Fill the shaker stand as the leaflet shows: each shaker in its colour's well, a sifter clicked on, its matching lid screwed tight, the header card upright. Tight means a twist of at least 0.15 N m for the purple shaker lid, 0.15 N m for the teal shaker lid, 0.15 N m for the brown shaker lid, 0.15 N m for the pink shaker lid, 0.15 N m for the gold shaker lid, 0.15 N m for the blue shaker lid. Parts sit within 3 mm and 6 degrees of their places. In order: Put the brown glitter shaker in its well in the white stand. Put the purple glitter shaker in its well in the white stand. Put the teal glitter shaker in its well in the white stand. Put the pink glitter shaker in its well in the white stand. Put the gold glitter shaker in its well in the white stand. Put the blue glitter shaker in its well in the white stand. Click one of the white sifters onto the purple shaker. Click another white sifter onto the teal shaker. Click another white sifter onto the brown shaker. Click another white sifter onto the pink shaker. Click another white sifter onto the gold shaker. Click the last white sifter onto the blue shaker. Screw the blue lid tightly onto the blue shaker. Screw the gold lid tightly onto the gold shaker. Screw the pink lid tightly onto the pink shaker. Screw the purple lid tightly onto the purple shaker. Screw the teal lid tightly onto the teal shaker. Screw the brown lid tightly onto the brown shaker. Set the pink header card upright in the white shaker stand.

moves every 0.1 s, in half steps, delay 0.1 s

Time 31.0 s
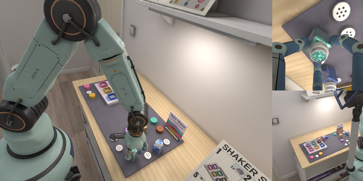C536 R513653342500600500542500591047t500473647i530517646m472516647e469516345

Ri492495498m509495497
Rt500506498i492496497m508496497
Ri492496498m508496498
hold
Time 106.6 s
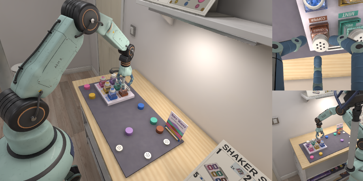C536 R495638454501600500510499599048t500468647i528516647m473516646e455526393

R502510389
R504520382498502501500
R502524383500502500500
R498524378500504500500
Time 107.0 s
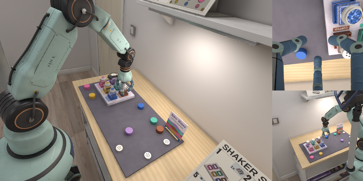C536 R496638432500600500511500599048t500468647i528516647m473516646e453518382

R500524377
R505526379498502501500
R508526382
R507524380497504499500
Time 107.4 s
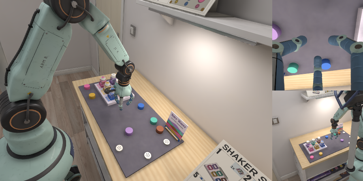C536 R496643406500600501513499599048t500468647i528516647m473516646e454513371

R506524381
R506526381498502501500
R507526380498502501500
R509526380
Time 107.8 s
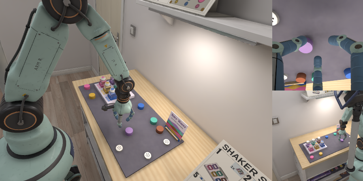C536 R498649380500600501515499599048t500468647i528516647m473516646e457511361

R507522389497502499500
R501518411
R498514442497502499500
R499506477
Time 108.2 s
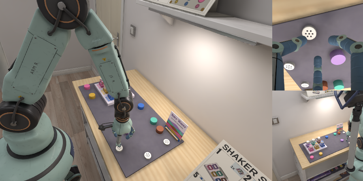C536 R499653356500600501517499599048t500468647i528516647m473516646e462512352

hold
R500500500498500501500
hold
hold
